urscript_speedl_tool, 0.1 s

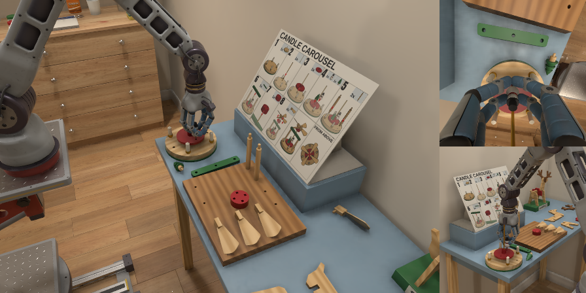R -74 632 892, 0 100 -1, -78 -1 -62, 0, tips 18 -7 143, 18 5 142, -18 14 146, -18 -15 146. Base. Camera 727, 0 62 79, 100 0 0

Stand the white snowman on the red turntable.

speedl(in_tool([0.001, -0.004, 0.016, -0.01, -0.06, -0.04]), a=5)
rq_move(255)
set_thumb([0.000, 0.000, 0.000])
set_index([0.000, 0.000, 0.000])
set_middle([0.000, 0.000, 0.000])
set_ring([0.000, 0.000, 0.000])
set_base([0.000, 0.000, 0.00])
